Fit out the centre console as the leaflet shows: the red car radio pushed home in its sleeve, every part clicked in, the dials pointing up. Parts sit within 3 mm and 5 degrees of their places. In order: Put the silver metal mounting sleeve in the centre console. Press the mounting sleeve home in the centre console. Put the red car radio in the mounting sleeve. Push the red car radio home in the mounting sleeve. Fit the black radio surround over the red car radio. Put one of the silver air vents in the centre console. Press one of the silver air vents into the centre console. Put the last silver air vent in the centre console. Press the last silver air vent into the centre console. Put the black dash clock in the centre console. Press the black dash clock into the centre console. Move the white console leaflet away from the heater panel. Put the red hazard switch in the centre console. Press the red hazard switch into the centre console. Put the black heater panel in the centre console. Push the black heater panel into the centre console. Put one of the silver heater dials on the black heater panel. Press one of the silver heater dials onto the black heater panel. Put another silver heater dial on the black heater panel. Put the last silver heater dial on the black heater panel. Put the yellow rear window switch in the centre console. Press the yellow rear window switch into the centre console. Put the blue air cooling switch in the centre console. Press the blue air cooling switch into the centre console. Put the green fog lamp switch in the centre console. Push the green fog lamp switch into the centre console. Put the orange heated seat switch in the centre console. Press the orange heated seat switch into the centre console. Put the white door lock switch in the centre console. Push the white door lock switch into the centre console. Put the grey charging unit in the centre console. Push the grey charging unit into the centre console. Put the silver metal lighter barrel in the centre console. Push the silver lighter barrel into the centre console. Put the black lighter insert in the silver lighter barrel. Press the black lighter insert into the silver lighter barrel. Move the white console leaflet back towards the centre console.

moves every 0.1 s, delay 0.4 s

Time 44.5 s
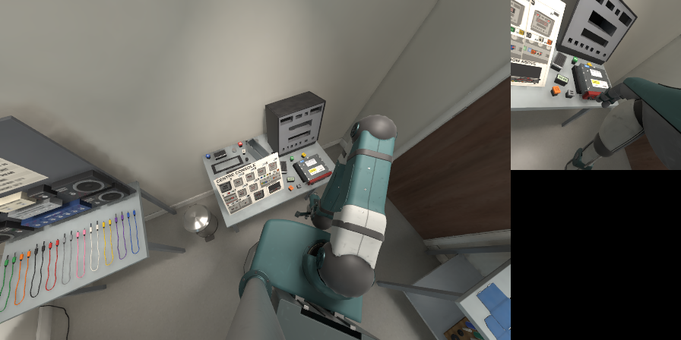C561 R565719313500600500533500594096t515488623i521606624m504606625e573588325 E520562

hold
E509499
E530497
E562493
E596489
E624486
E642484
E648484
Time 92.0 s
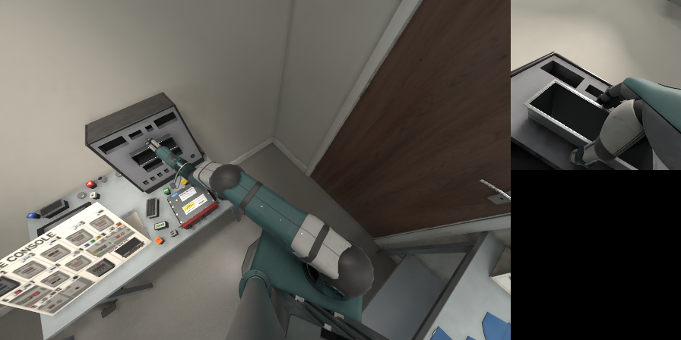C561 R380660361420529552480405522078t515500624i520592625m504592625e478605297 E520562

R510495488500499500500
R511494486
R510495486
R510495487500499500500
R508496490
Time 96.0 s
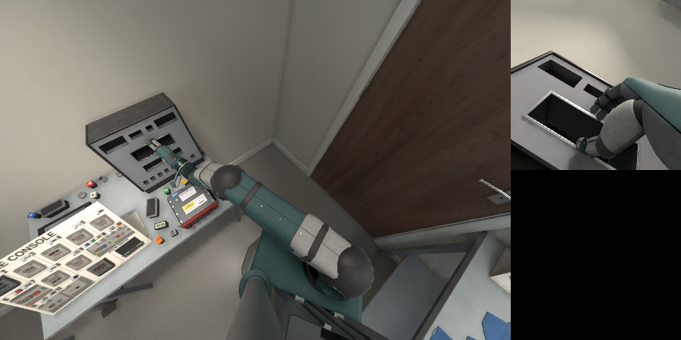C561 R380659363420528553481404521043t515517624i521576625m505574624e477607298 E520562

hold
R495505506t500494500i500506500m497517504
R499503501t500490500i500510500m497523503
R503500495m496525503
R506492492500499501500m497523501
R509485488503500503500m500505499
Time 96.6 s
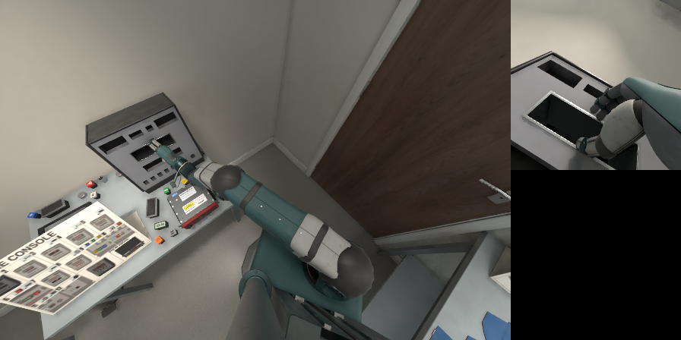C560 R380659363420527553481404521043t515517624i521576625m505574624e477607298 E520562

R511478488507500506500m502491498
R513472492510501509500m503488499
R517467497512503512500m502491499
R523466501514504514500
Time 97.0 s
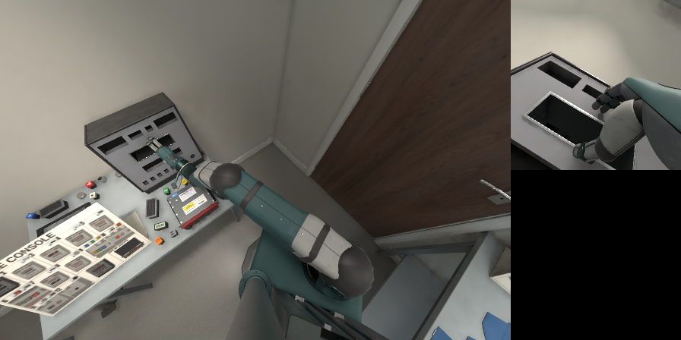C561 R382659360420528553481404521069t515508624i521586625m501598627e478603296 E520562

R530471507514505516500
R532479511513505516500
R522489509508503511500
R509496504
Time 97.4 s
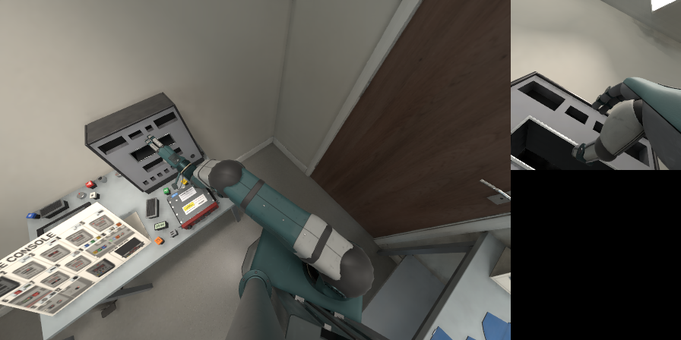C561 R388647357418511557493401508065t515507624i521586625m504588625e479599296 E520562

R503499501501501501500
hold
hold
B500500501
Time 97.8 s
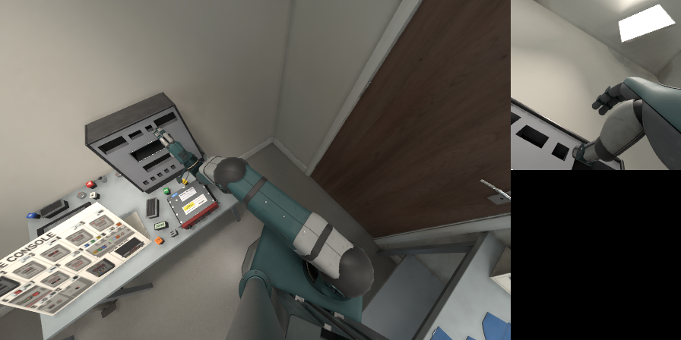C561 R399636360422485561512401492065t515507624i521586625m504587625e481602300 E520562

R500500500 B495500508
B485500522
R498499497 B474499538
B464498553
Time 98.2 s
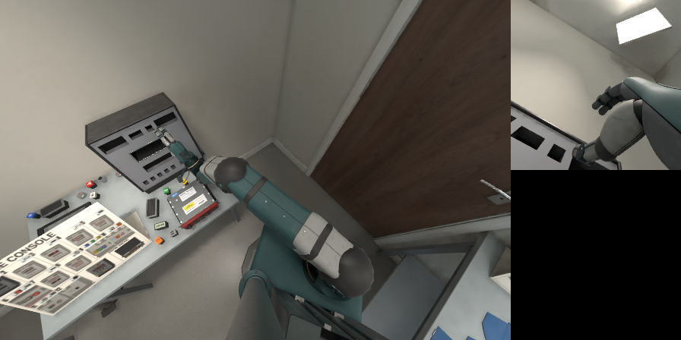C561 R400636360423484561513401491065t515507624i521586625m504587625e481602300 E520562

R499499498500500500500 B458498563
B454497568
R501500499 B452497571
B451497571
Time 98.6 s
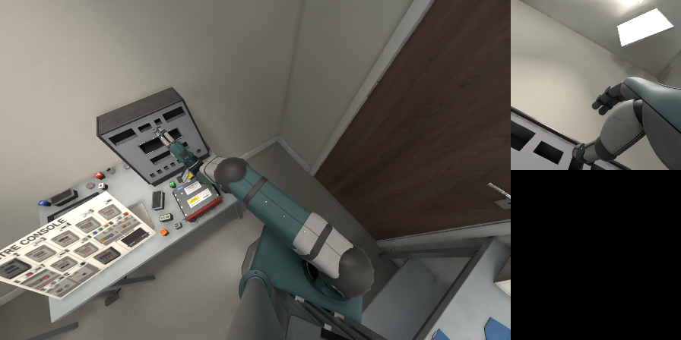C561 R399636360423484561513401491065t515507624i521586625m504587625e480602299 E520562

B455497565
B462498556
B471499543
R502500503 B480499528
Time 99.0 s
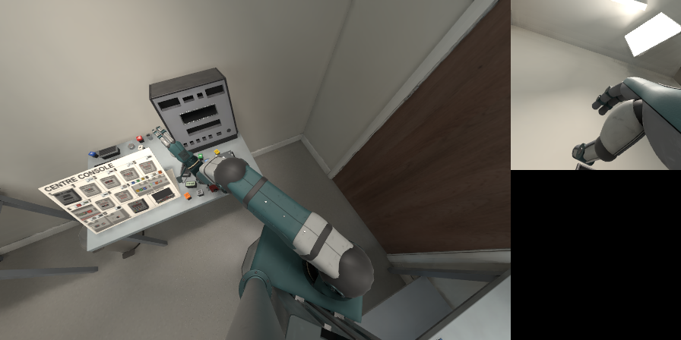C561 R399636360423484561513401491065t515507624i521586625m504587625e481602300 E520562

B490499513
R501500502 B491500494
B482500477
R501499499 B468501459
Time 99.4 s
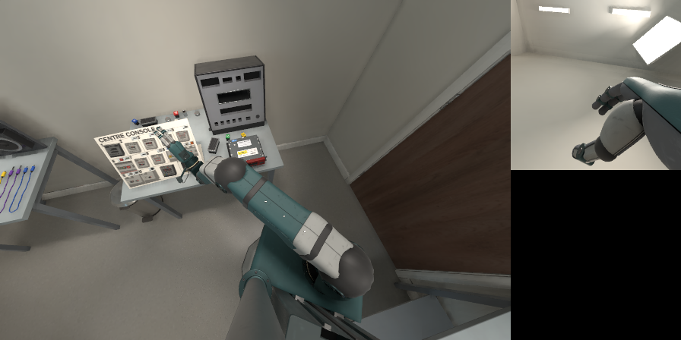C561 R400636360423484561513401491065t515507624i521586625m504587625e481602301 E520562

R500498496 B456502446
B447503435
B443503431
B444503433
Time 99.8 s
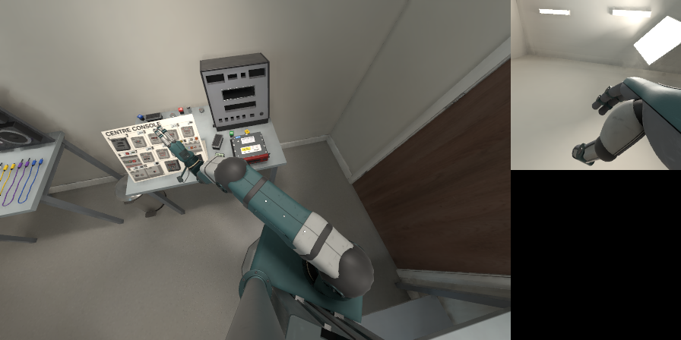C561 R400637360423484562513401491065t515507624i521586625m504587625e480602299 E520562

R500500500 B449503439
B458502449
B470501464
R500500500 B485500482
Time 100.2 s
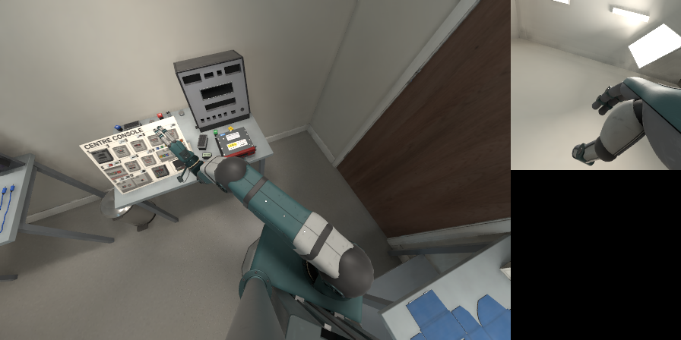C561 R400636361423484561513401491065t515507624i521586625m504587625e481602300 E520562

R500500500
R500501501
hold
hold
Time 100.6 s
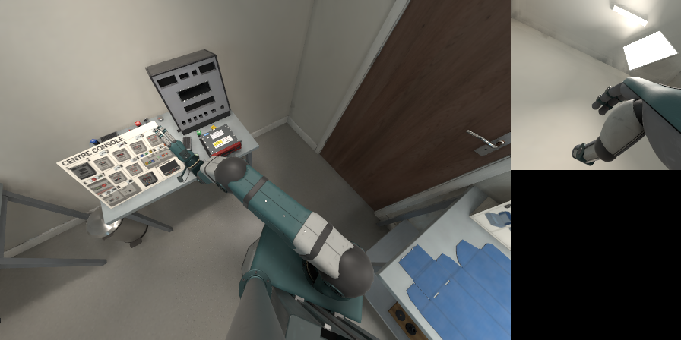C561 R400636361423484561513401491065t515507624i521586625m504587625e481602301 E520562

hold
hold
R500499500
hold
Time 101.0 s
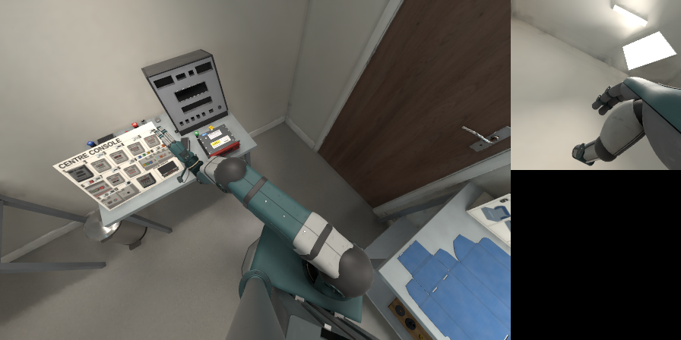C561 R400636360423484561513401491065t515507624i521586625m504587625e481602300 E520562

hold
hold
R504524495499501497500
R508547491498502494500
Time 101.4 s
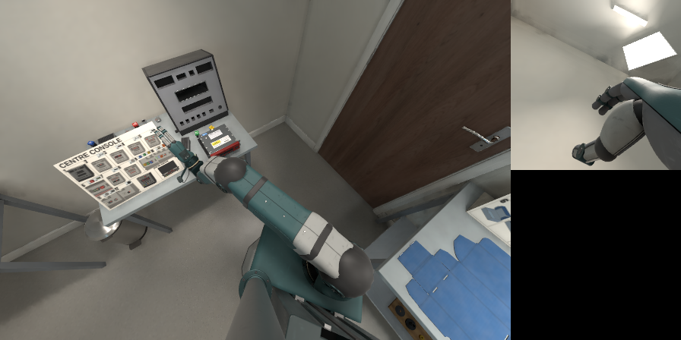C561 R400636361423484561513401491065t515507624i521586625m504587625e481602300 E520562

R510558490497502493500
R513556491496502493500
R518554494496502493500
R523551498496503493500
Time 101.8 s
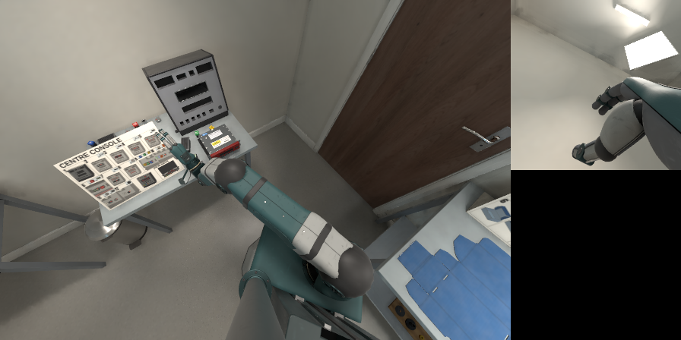C561 R401643359423487562510401492064t515507624i521586625m504587625e480603300 E520562

R529548503495504494500
R534545508495504495500
R538541511495505496500
R541539512495506496500
